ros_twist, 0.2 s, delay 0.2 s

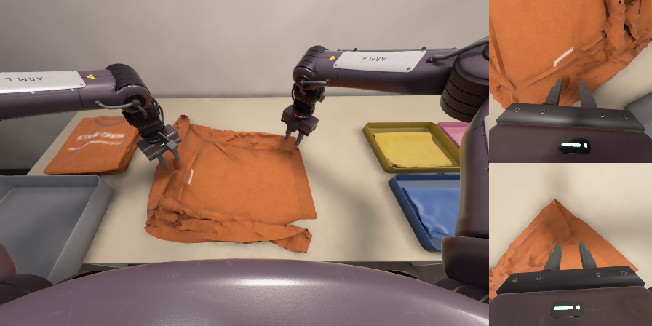R 579 -193 93, 0 0 -100, -70 -71 0, 34. L 481 245 98, 0 0 -100, -71 71 0, 34. Base. Head 0 55. Camera 127 -13 590, 57 1 -82, 0 -100 -1

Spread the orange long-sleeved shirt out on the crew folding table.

right_twist: {linear: {x: 0.000, y: 0.000, z: -0.021}, angular: {x: 0.00, y: 0.00, z: 0.00}}
right_gripper: {position: 0.034}
left_twist: {linear: {x: 0.000, y: 0.004, z: -0.018}, angular: {x: 0.00, y: 0.00, z: -0.41}}
left_gripper: {position: 0.034}
cmd_vel: {linear: {x: 0.000, y: 0.000}, angular: {z: 0.00}}
head: {pan: 0.00, tilt: 0.00}
